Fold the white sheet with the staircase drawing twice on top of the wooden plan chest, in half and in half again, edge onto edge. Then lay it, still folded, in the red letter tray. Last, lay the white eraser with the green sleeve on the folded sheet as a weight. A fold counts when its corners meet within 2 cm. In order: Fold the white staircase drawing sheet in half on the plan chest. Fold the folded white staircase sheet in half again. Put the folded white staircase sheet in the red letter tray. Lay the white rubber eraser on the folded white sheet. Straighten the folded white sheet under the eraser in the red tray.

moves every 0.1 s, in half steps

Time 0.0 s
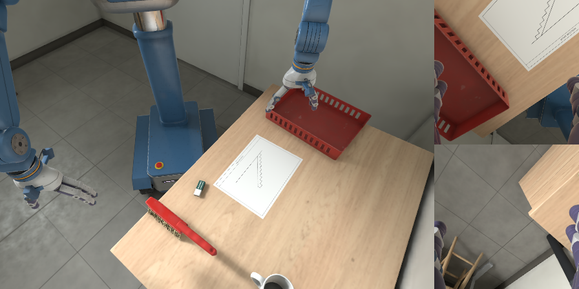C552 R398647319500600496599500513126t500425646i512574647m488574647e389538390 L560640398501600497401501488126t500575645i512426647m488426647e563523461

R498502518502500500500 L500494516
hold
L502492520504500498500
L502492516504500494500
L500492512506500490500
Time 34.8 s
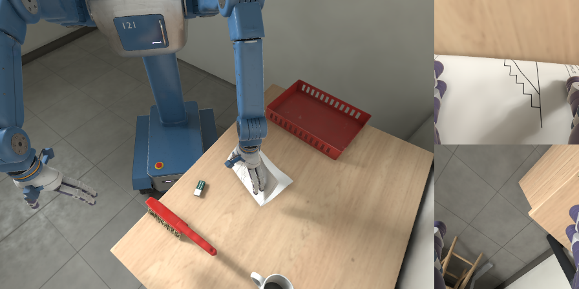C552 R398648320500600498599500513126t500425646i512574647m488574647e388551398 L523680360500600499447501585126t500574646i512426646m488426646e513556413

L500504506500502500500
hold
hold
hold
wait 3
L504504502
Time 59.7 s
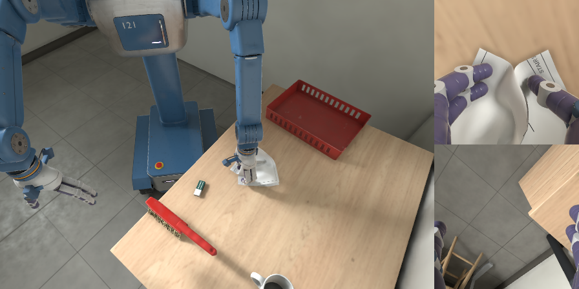C552 R398648320500600498599500513126t500425646i512574647m488574647e388551398 L522693367500600499461500592036t500529645i512479645m488474646e515563411

L500500506t500489498i500508499m500512498
L502498506500500500500t500491498i500507499m500511499
L502498506t500492498i500505499m500511498
L502496506t500492498i500504499m500512497
L502494504t500492498i500504499m500512497
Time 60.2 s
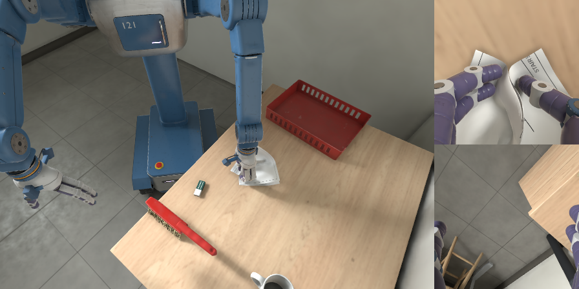C552 R398647320500600498599500513126t500425646i512574647m488574647e388551398 L522693368500600500461500592015t500518642i512488644m488484645e515563411

L502492504t500494499i500504500m500507499
L500490504t500495499i500504500m500506499
L500490504t500495499i500504500m500506499
L500490504t500494499i500505499m500506499
L502490504m500506499
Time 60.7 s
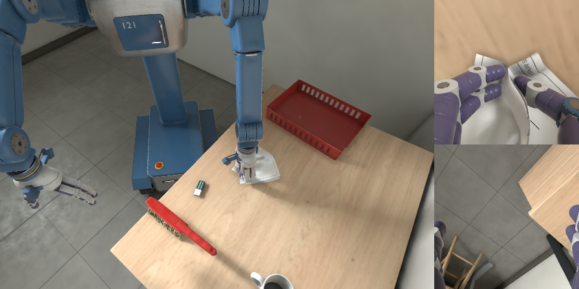C552 R398647320500600498599500513126t500425646i512574647m488574647e388551398 L522691367500600500461500592008t500515643i512491644m488489645e515561412

L502490504t500493498i500505498m500507498
L502490504i500506498
L502488504t500493498m500507498
L502490504i500506498
L500490506t500493498i500506498
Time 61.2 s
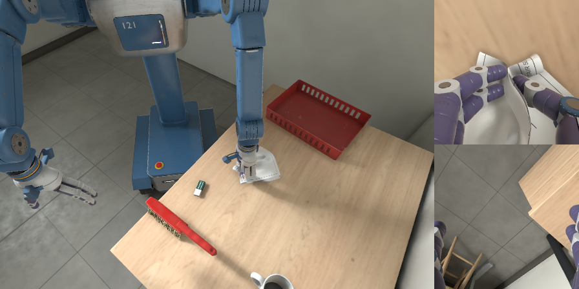C552 R398648320500600498599500513126t500425646i512574647m488574647e388551398 L522689367500600500461500592004t500513643i512492644m488492645e516559413

L500490506i500507498m500506498
L502490504
L502492504t500493498i500507498m500507498
L502492504i500507498
L502488504t500492497m500507497
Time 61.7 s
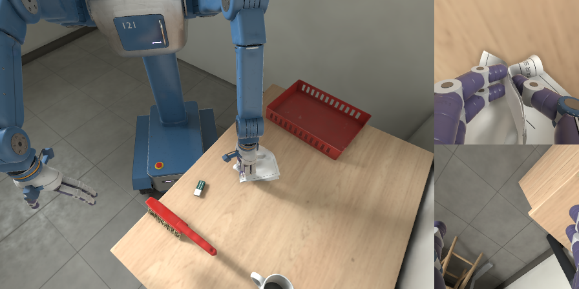C552 R398648320500600498599500513126t500425646i512574647m488574647e388551398 L522687368500600500461500592002t500512643i512493645m488493645e516558414

L500480504i500508497m500507497
L500468504t500492497
L502460504i500508497m500507497
L502458504m500507497
L502472506i500508497
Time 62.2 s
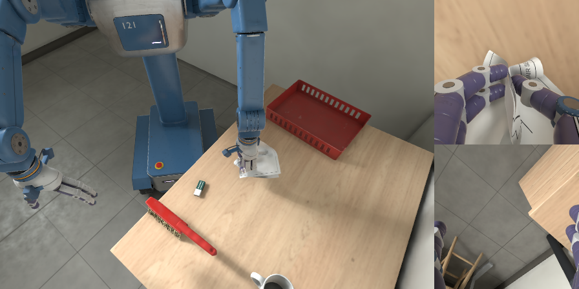C552 R398648320500600498599500513126t500425646i512574647m488574647e388551398 L522679368500600499461500592000t500511643i512494646m488493645e516552417

Lt500492497
Lm500507497
hold
Li500508496
L500502504m500508497
L502518504
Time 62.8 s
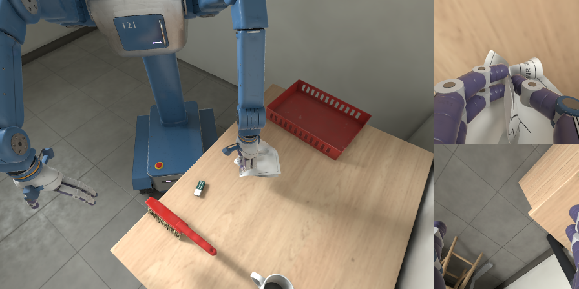C552 R398648320500600498599500513126t500425646i512574647m488574647e388551398 L522678368500600500461500592000t500511643i512494646m488494645e516551417

L502536504
L502544502i500508497
L502542504t500492497
L502536504
L502528506
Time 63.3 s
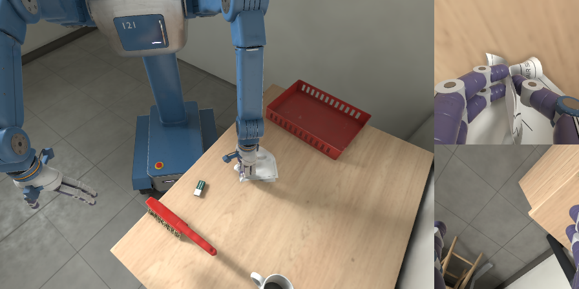C552 R398648320500600498599500513126t500425646i512574647m488574647e388551398 L522689368500600500461500592000t500511644i512494646m488494645e516559413

L502514504i500509496
L502506504
hold
hold
L500498506i500508497m500507497
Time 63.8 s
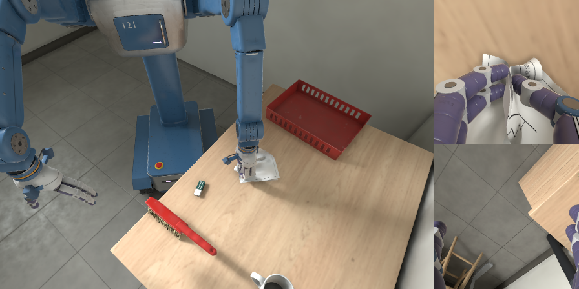C552 R398648320500600498599500513126t500425646i512574647m488574647e388551398 L522691368500600500461500592000t500511644i512494646m488494646e516561412

Lt500507504i500491503m500491504
L500496504t500540508i500457507m500461507
L502494504t500560503i500440503m500440503
L502490504t500550498i500452499
L502490504t500528494i500467493m500465493
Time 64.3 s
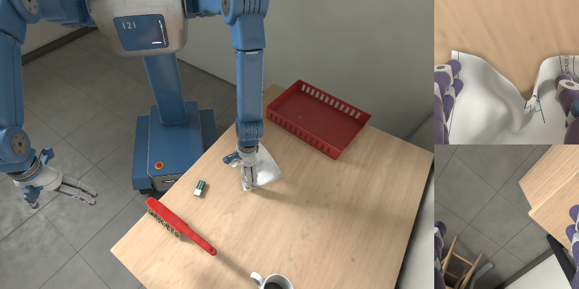C552 R398648320500600498599500513126t500425646i512574647m488574647e388551398 L522690368500600500461500592103t500563650i512443652m488443652e516560412

L502490504t500513496
L502490504
L500488504t500504499
L500486504t500500499
L502484504
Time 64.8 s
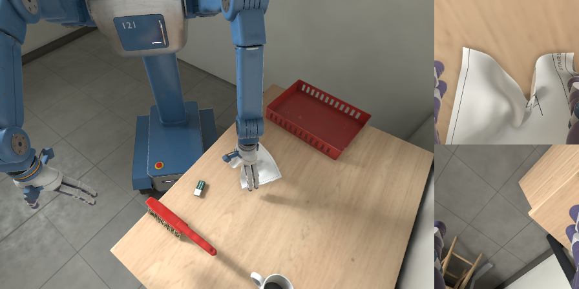C552 R398648320500600498599500513126t500425646i512574647m488574647e388551398 L522687368500600500461500592126t500575646i512427647m488426646e516558413

L502482504
L502478504
L500476506
L502472504
L502470504
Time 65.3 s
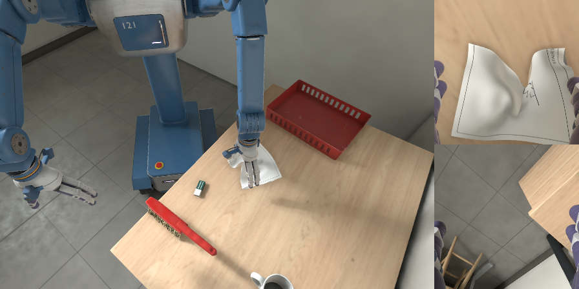C552 R398648320500600498599500513126t500425646i512574647m488574647e388551398 L522681368500600500461500592126t500575645i512427647m488426646e516554415

L502470504
L500472506
L500474504
L502478504
hold
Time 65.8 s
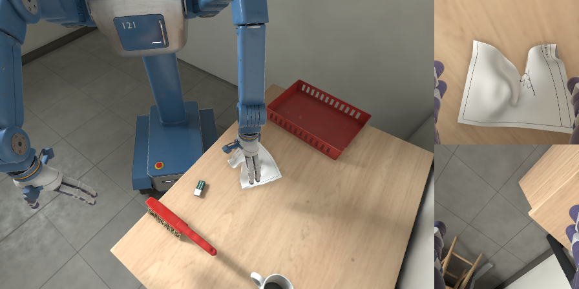C552 R398648320500600498599500513126t500425646i512574647m488574647e388551398 L522675368500600500461500592126t500575645i512427647m488426646e516549418

L502494504
hold
hold
L522496520502498500500t500494500i500504499m500505500
L545494535504496500500
L557492545504496502500t500494500i500504500m500505500
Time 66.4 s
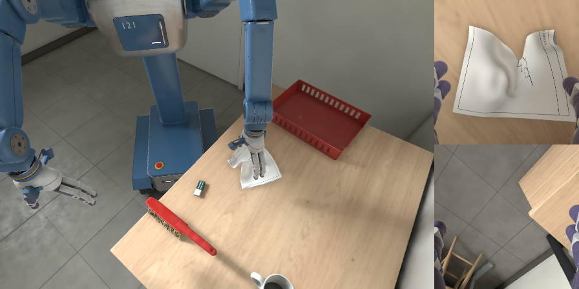C552 R398648320500600498599500513126t500425646i512574647m488574647e388551398 L528674372499600501460498592121t500570645i512431646m488431647e521548421

L559492547504496502500t500499500i500501500m500501500
L555502545506496500500t500496501i500504501m500503501
L549516539t500499500i500503500m500502500
L532532525t500496501i500504501m500504501
L516544514t500500499i500501500m500501500
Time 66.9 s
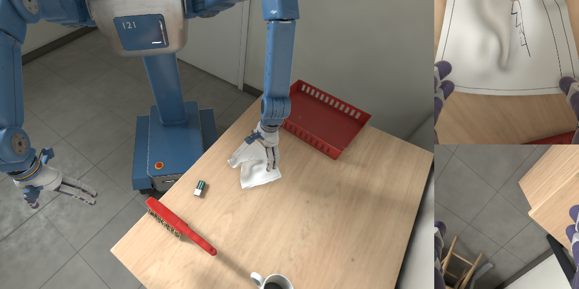C552 R398647320500600498599500513126t500425646i512574647m488574647e388551398 L539679380497600504458495591114t500566646i512435647m488435647e535552428

L506542508t500496501i500503501m500503501
L502532508t500502500i500499500m500498500
L502526508498500498500i500499499m500499499
L502524508496500498500t500502499
L502524508496500496500
